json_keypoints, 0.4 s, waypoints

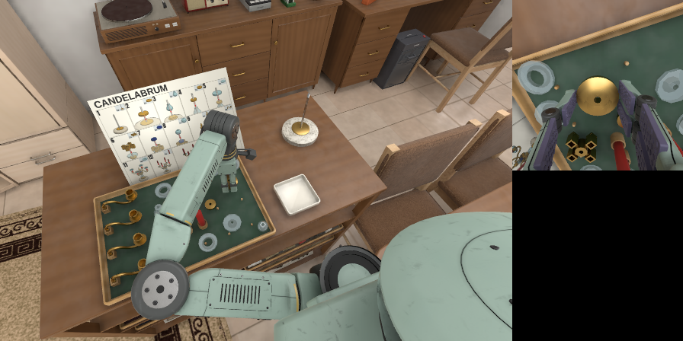R 634 140 70, 0 0 -100, -98 22 0, 53. Base. Camera 211 206 763, 52 -19 -83, -32 -95 2
{"arm": {"points": [633.7, 139.5, 189.6, 669.5, 131.9, 69.8, 598.7, 147.6, 69.5]}, "base": [0.0, 0.0, 0.000]}

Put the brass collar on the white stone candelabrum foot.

{"arm": {"points": [690.4, 24.0, 257.1, 722.1, 11.4, 137.3, 660.0, 36.2, 136.9]}}
